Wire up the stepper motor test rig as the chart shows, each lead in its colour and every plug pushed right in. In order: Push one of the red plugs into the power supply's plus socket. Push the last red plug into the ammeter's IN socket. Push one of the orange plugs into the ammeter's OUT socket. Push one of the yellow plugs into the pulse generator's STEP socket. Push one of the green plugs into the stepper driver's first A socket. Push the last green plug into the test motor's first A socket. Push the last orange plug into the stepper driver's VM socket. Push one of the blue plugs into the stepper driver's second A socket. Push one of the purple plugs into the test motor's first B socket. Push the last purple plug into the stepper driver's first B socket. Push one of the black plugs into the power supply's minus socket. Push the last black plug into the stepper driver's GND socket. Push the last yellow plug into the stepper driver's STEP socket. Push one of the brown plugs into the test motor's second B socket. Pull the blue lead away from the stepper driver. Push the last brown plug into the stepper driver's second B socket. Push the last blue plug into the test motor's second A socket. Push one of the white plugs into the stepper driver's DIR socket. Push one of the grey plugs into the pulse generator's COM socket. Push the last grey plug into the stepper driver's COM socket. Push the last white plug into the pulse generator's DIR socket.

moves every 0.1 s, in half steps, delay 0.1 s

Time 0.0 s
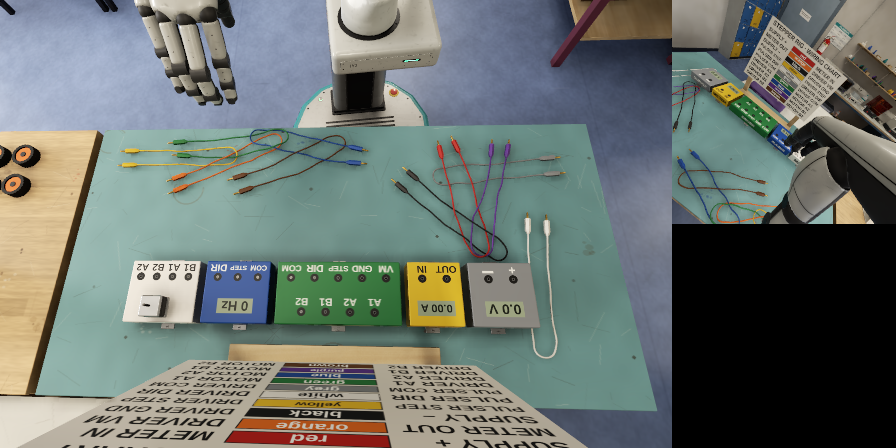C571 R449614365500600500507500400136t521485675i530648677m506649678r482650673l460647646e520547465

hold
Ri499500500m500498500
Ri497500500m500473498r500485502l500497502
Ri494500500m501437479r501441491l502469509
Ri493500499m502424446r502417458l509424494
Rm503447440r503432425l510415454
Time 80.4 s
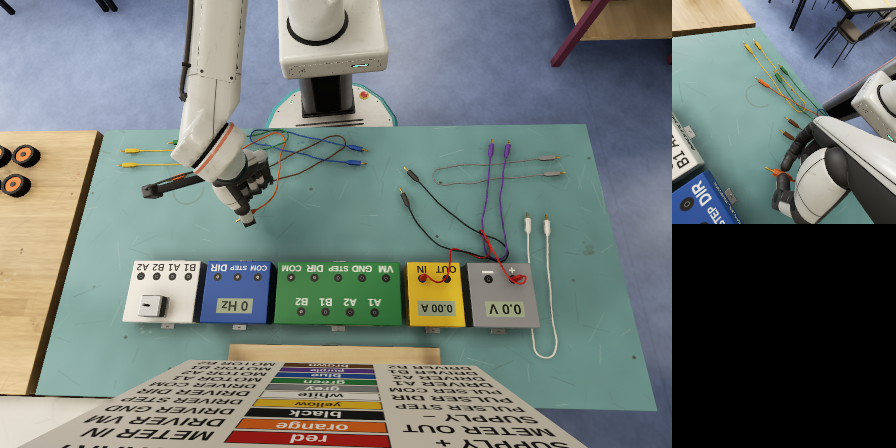C571 R450675314517589458474545585000t524553656i526579656m510564589r485561579l469560572e471563409

R569494485493504470500
R569494487493504470500
R571494488493504470500
R571496490493504470500
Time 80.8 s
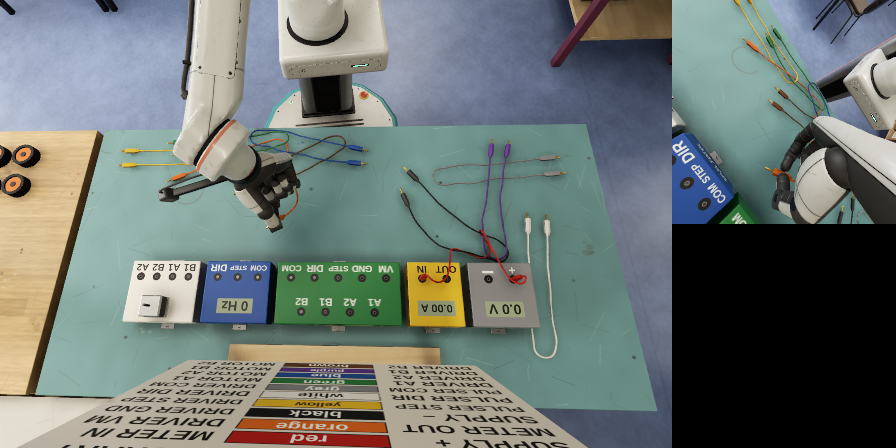C571 R467673310533582452487554583000t524553656i526579656m510564589r485561579l469560572e471563409

R570498492493504470500
R572500496495504469500
R575500498495504469500
R575504498497506471500
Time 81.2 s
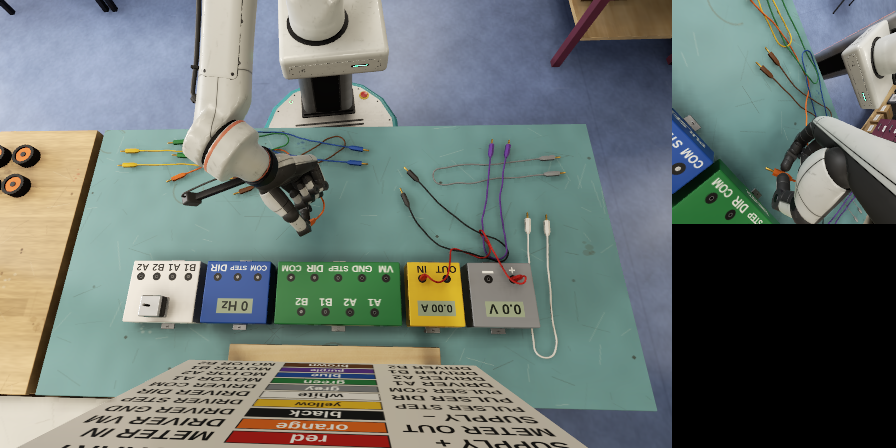C571 R484673307547571448503558581000t524553656i526579656m510564589r485561579l469560572e472563408

R576502497496504473500
R574502496496504473500
R574500494498504473500
R574498496498504473500
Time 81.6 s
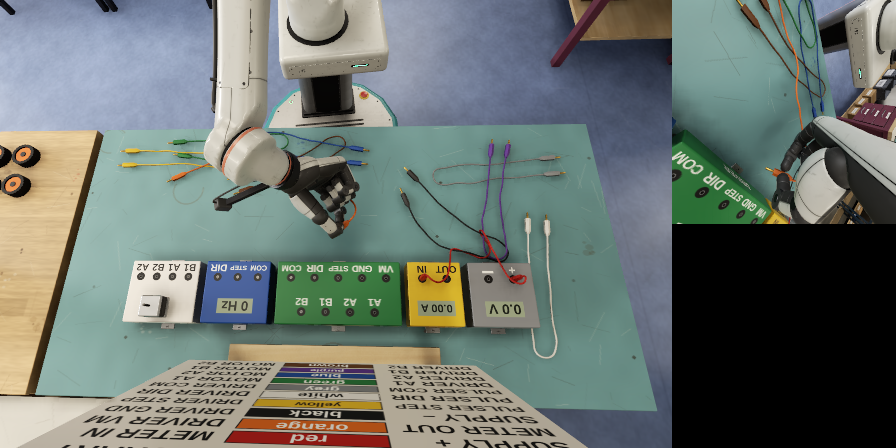C571 R502673306558560444517558580000t524553656i526579656m510564589r485561579l469560572e474564407

R577498499498502475500
R577496501498502477500
R577494501500502478500
R577492501499500480500
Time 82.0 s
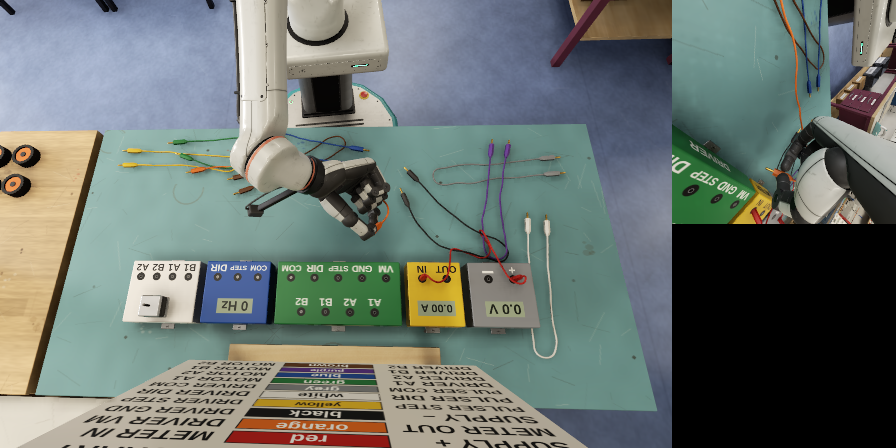C571 R520671304566549443529554579000t524553656i526579656m510564589r485561579l469560572e477565405

R575492500499498482500
R575496500499498484500
R575498498498498486500
R565498501498498488500
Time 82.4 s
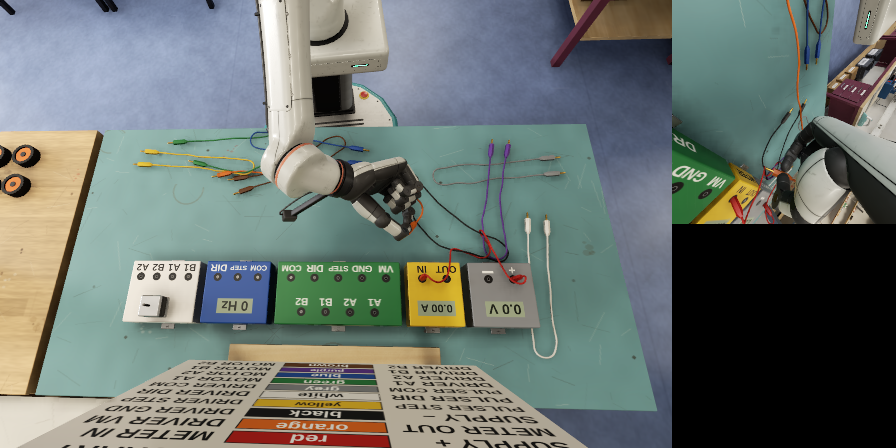C571 R537670304572540443535550579000t524553656i526579656m510564589r485561579l469560572e481567402

R550498502498498489500
R536498502499498494500
R524498500499498496500
R512498500t502510495i502491496
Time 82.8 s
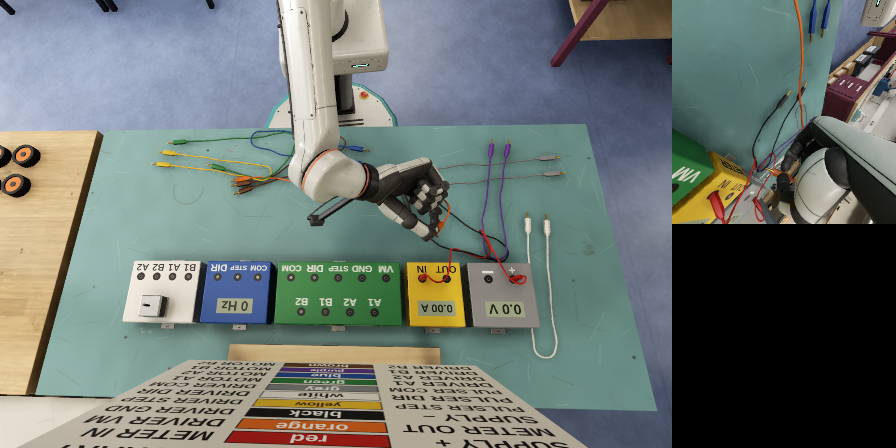C571 R548669303575536444537549579000t524553656i526579656m510564589r485561579l469560572e484569401

R504498501t501507496i501494497
Rt501506497i500495498
hold
hold
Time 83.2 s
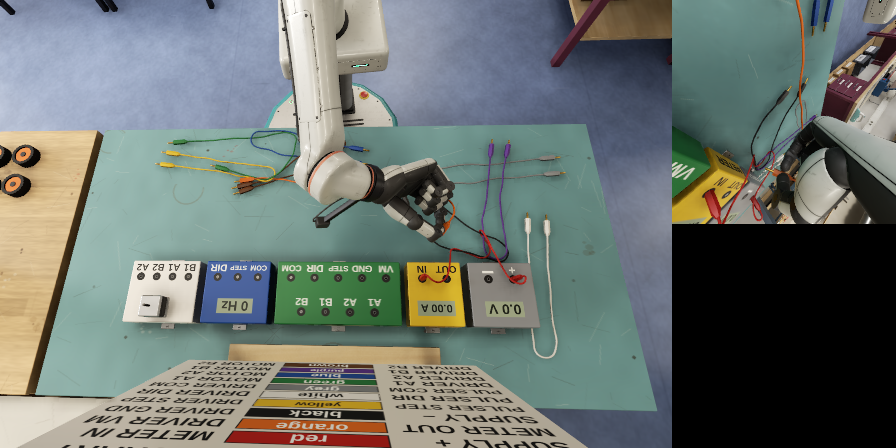C571 R549669303575535444537549579000t524553656i526579657m510564589r485561579l469560572e484569400

hold
R496498501
hold
hold
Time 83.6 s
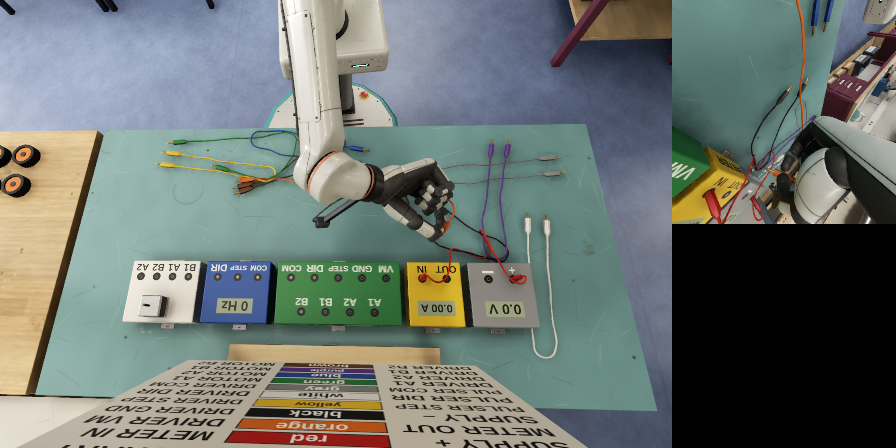C571 R549669303575535444537549579000t524553656i526579657m510564589r485561579l469560572e484569400

hold
hold
hold
hold
hold
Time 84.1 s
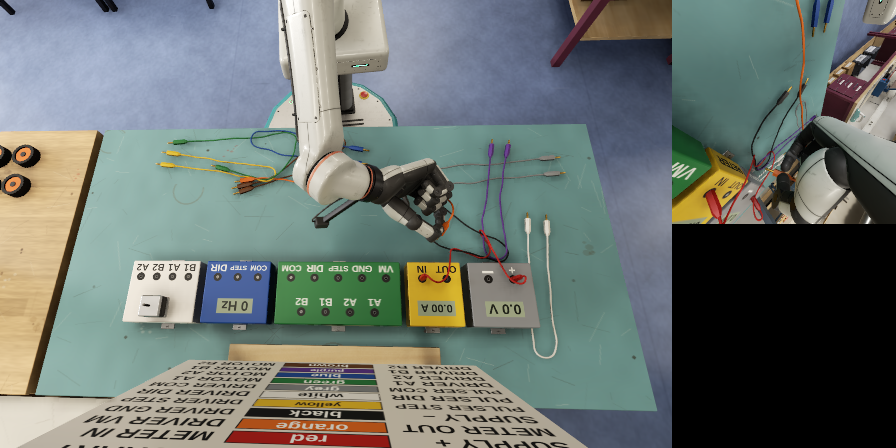C571 R549669303575535444537549579000t524553656i526579657m510564589r485561579l469560572e484569400

hold
hold
hold
hold
hold
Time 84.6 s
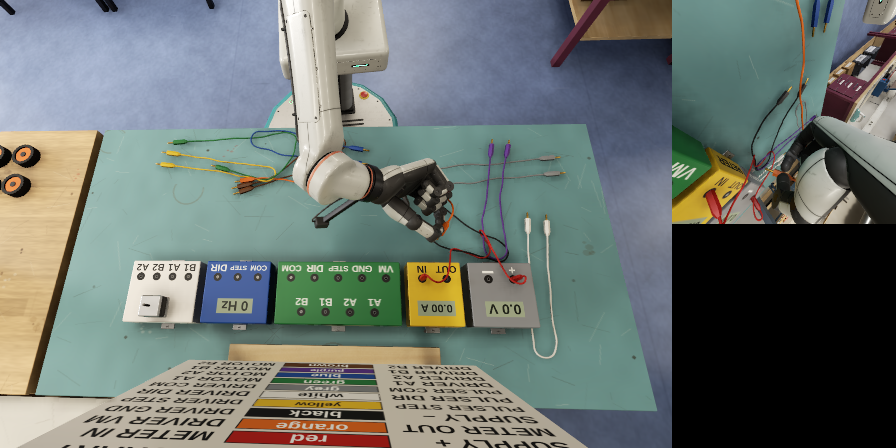C571 R549669303575535444537549579000t524553656i526579657m510564589r485561579l469560572e484569400

hold
hold
hold
hold
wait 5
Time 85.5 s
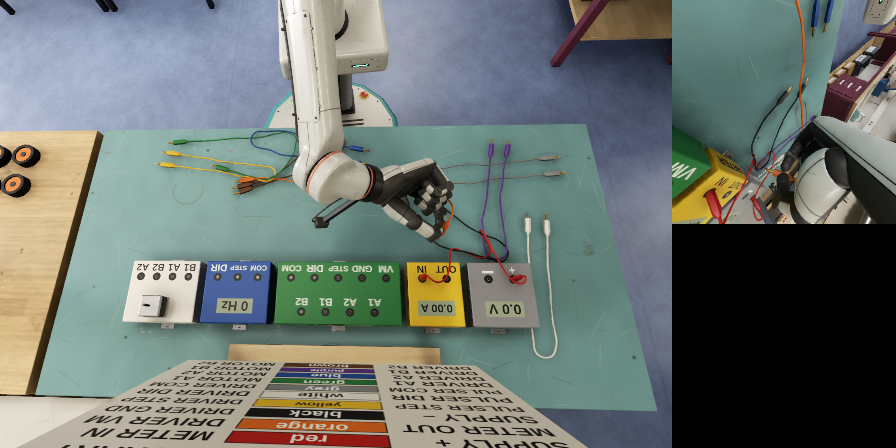C571 R549669303575535444537549579000t524553656i526579657m510564589r485561579l469560572e484569400

hold
hold
hold
hold
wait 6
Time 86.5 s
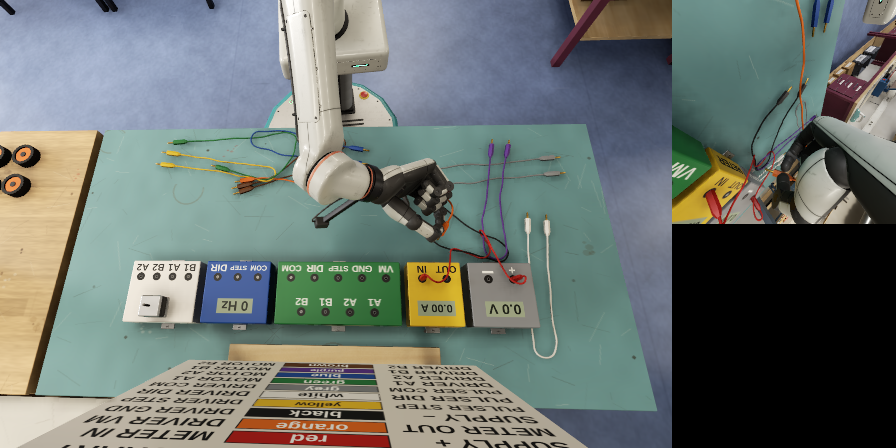C571 R549669303575535444537549579000t524553656i526579657m510564589r485561579l469560572e484569400

hold
hold
hold
hold
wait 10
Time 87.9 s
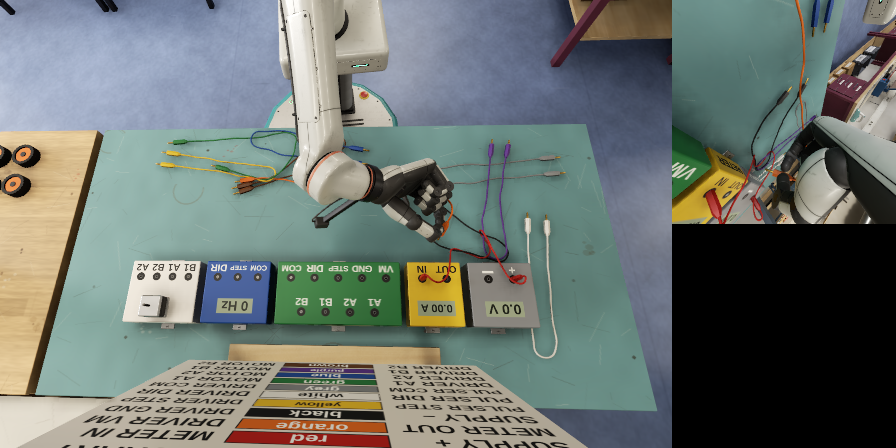C571 R549669303575535444537549579000t524553656i526579657m510564589r485561579l469560572e484569400

hold
hold
hold
hold
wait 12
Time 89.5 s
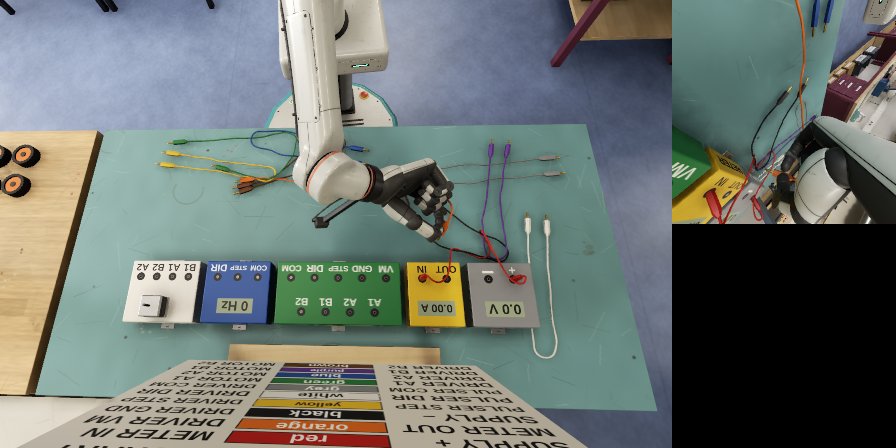C571 R549669303575535444537549579000t524553656i526579657m510564589r485561579l469560572e484569400

hold
hold
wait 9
R506496501500502498500
R516496501501504494500
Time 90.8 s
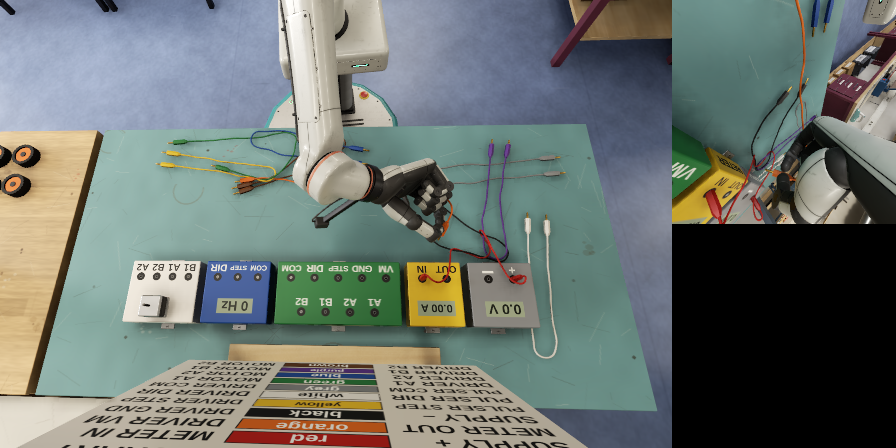C571 R549669303575534443538548579000t524553656i526579657m510564589r485561579l469560572e484569400

R526496500500506490500
R532494501500510488500
R536492502500512486500t501507497i501494497
R538492502501514484500t501508496i501493496
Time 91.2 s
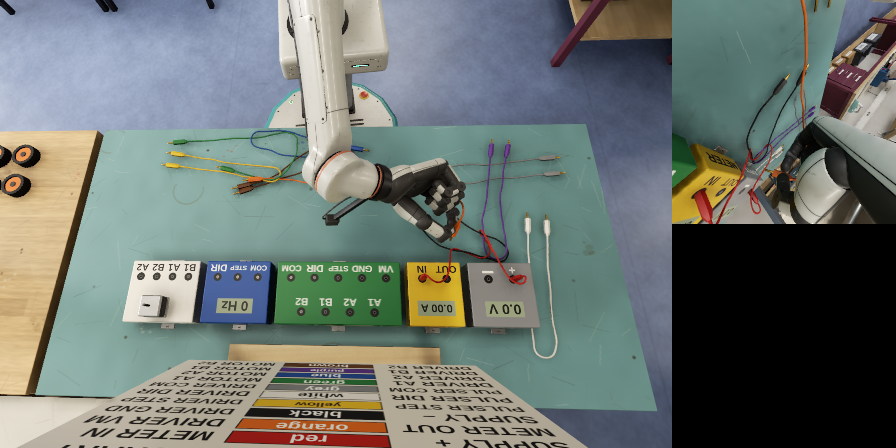C571 R557668302574528439547544576000t524553656i526579657m510564589r485561579l469560572e486569401

R536492502503516484500t501509496i501492496
R532492501502516486500t502510495i502491495
R530492501502516486500t502511495i502490495
R528494501502516486500t502512494i502489494
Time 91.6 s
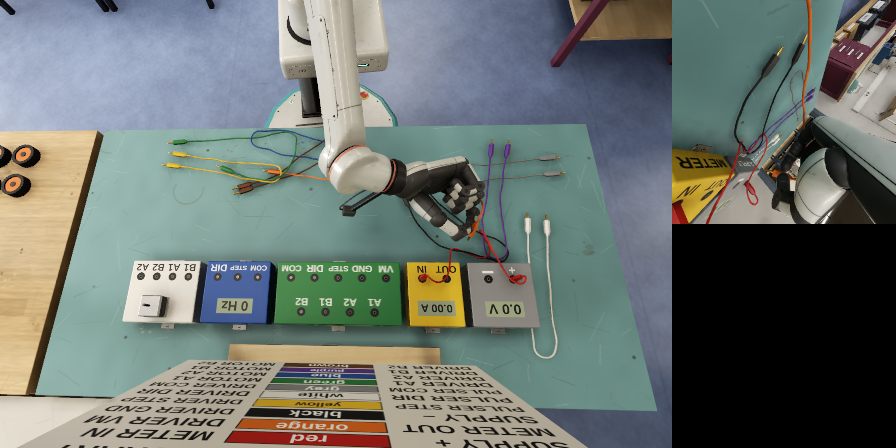C571 R564666301568522430560537571000t524553656i526579657m510564589r485561579l469560572e489568402

R528496503502516488500
R530496503502516488500
R528496501502516488500
R529496499502516490500
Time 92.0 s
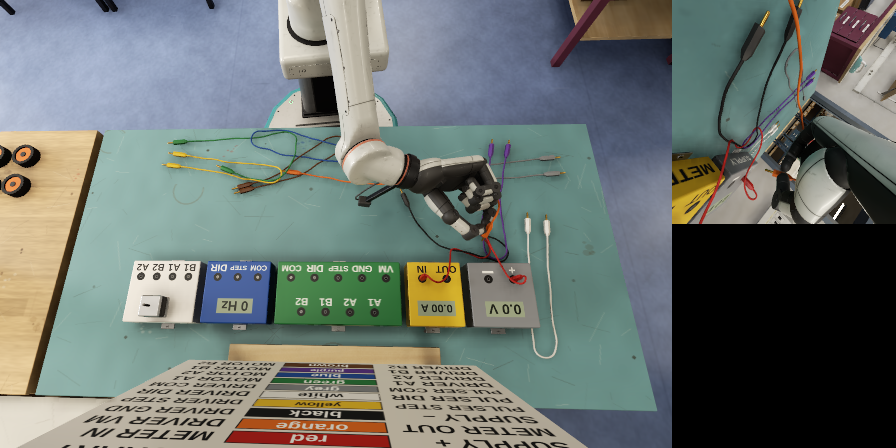C571 R571665301561518423572530563000t524553656i526579657m510564589r485561579l469560572e492568403

R528494501502516490500
R530494503504514490500
R528498503503514492500
R526500500501516492500
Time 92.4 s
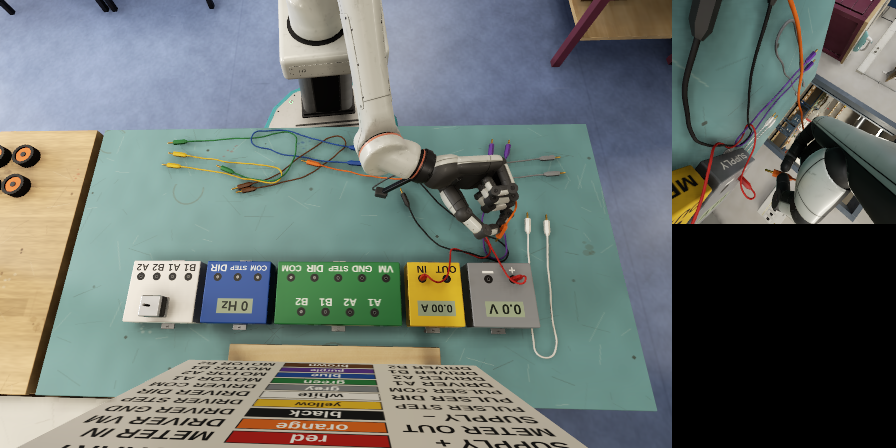C571 R577665300553516417580523555000t524553656i526579657m510564589r485561579l469560572e496567404

R526500502501516492500
R530498503503514492500
R532494501503514492500
R535494500503514494500
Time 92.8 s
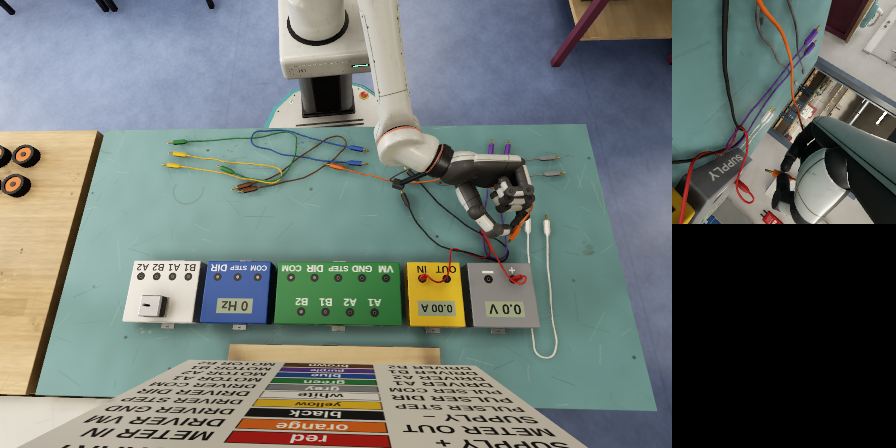C571 R583665299544515411587517546000t524553656i526579657m510564589r485561579l469560572e501568406

R535494500503512494500
R535494500503512494500
R534496502501510494500
R528496503501508496500
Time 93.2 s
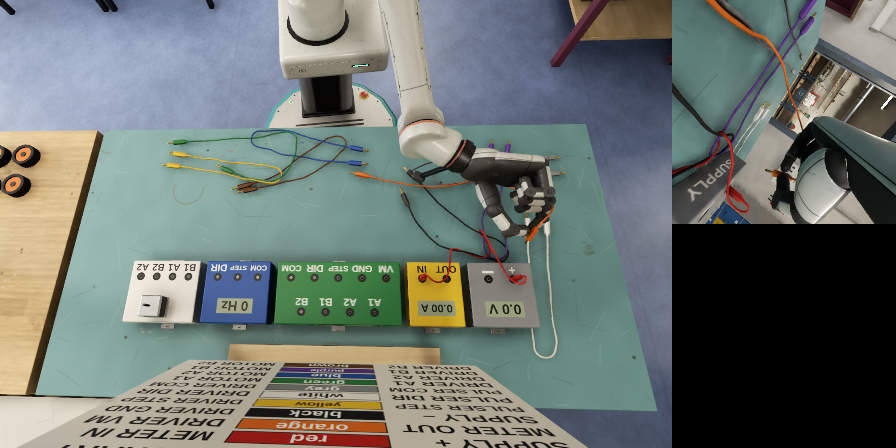C571 R591664298536516408591513538000t524553656i526579657m510564589r485561579l469560572e506568407

R520496499501504496500
R514496498501502496500t502511494i502490495
R506498499t501508496i501493497
Rt501506497i501495498
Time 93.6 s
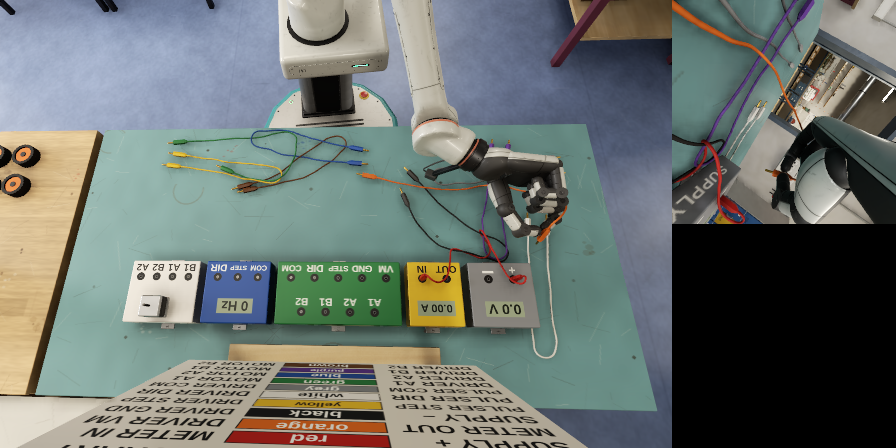C571 R595664297534516407593511536000t524553656i526579657m510564589r485561579l469560572e508569407

Ri501495497
Rt501507497
hold
hold
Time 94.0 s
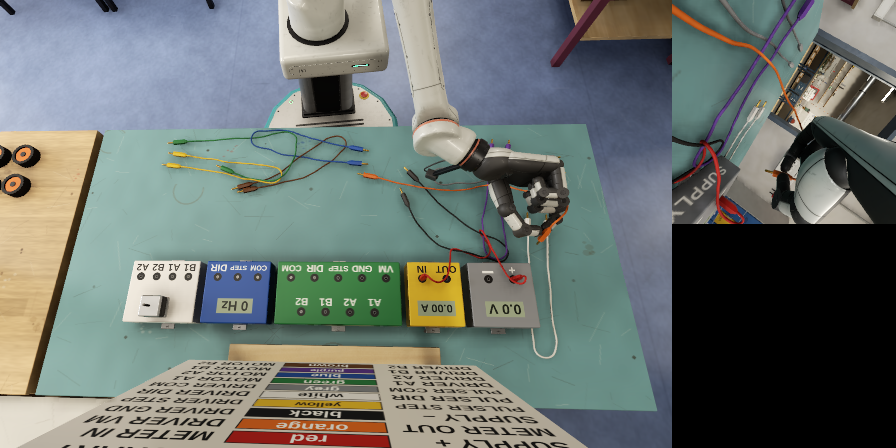C571 R595664298534516407593511536000t524553655i526579657m510564589r485561579l469560572e508569407

hold
hold
hold
hold
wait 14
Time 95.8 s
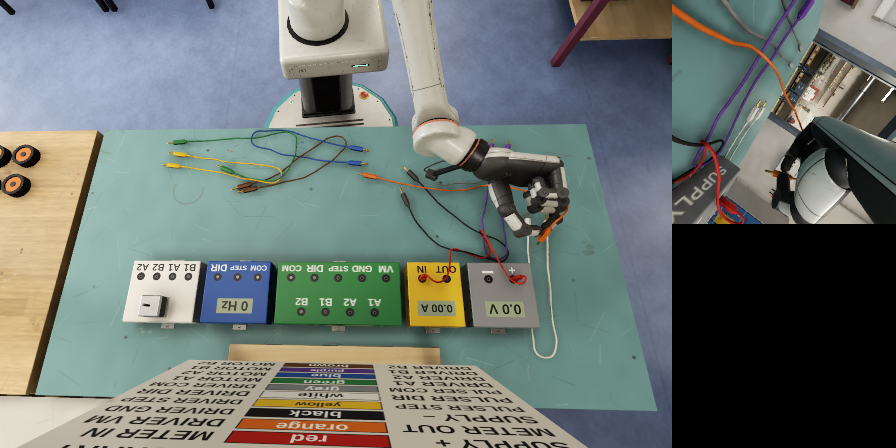C571 R595664298534516407593511536000t524553655i526579657m510564589r485561579l469560572e508569407

hold
hold
hold
hold
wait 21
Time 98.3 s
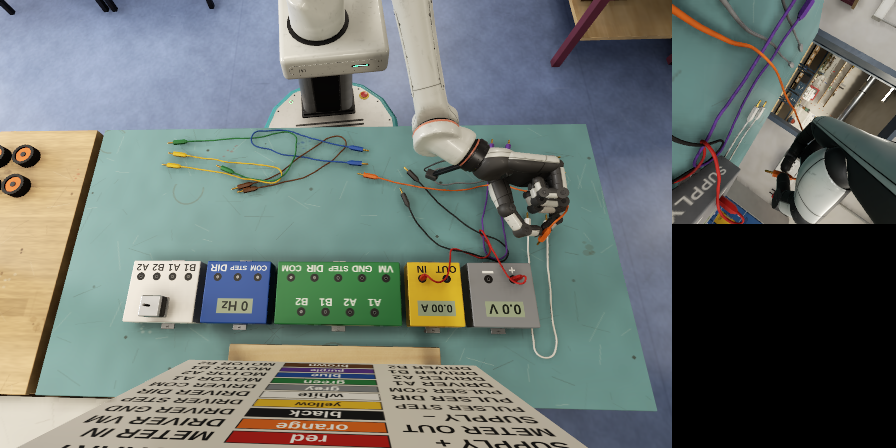C571 R595664298534516407593511536000t524553655i526579657m510564589r485561579l469560572e508569407

hold
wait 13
R489496502500502500500
R480492501502504500500
R467488501504506499500
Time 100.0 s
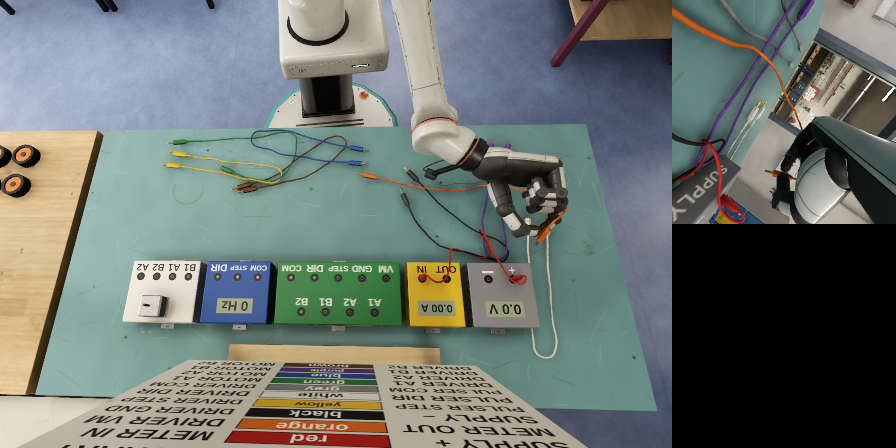C571 R593664297533516407593511535000t524553655i526579657m510564589r485561579l469560572e507568407

R460486499505510497500
R454486498507512495500
R450486496509514495500i501493497
R446486493509516495500
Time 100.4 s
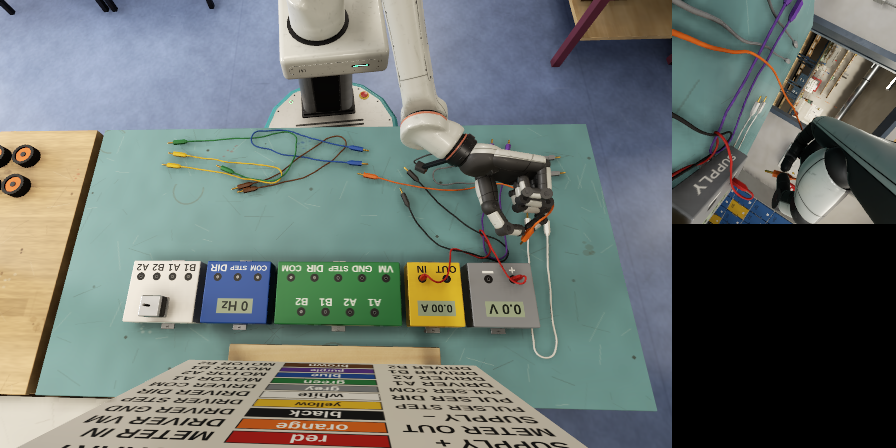C571 R583661297526520406596506527000t524553656i526579657m510564589r485561579l469560572e503565411

R442490492511516494500i501494497
R442492492511516494500t501508496i501493496
R442490492511518494500t501507497i501494497
R445494491511518494500t501508496i501493496
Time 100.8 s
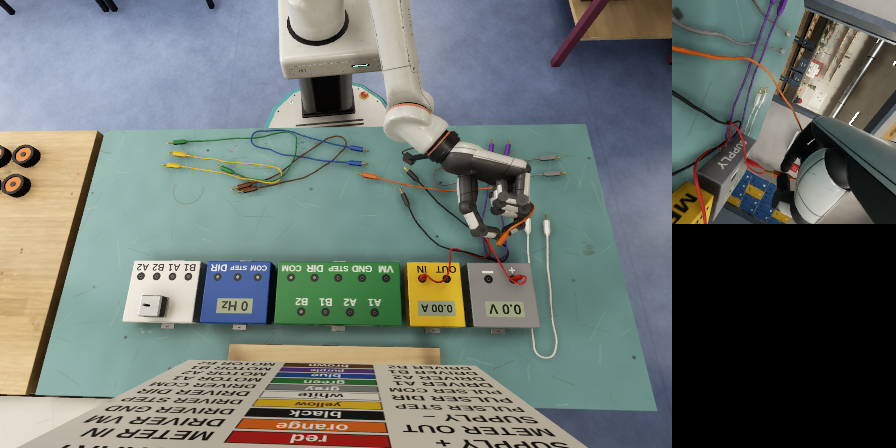C571 R570660294515528405599499516000t524553656i526579657m510564589r485561579l469560572e499562414

R447496487509518493500t501509496i501492496
R448500483509518493500t501508496i501493496
R451502480509516493500t501507497i501494497
R456506472507516493500
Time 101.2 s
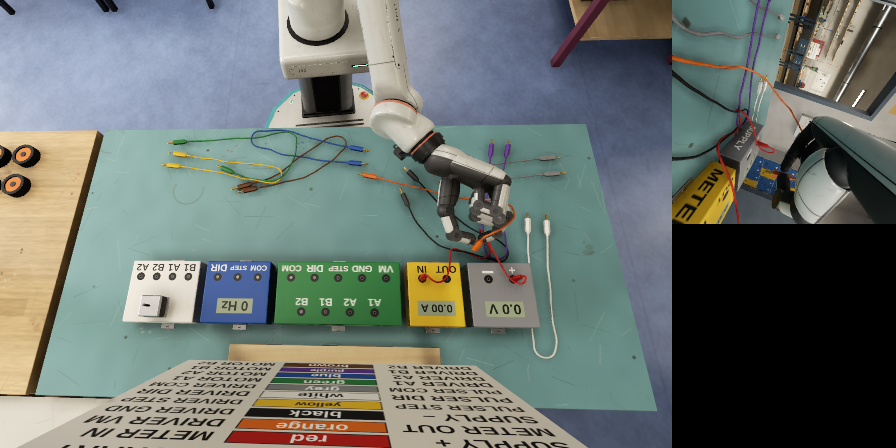C571 R558661291505534406600493503000t524553656i526579657m510564589r485561579l469560572e496560415

R461510467505514493500
R473510469505510495500
R483508471503508496500
R490506478500506498500t501508496i501493496
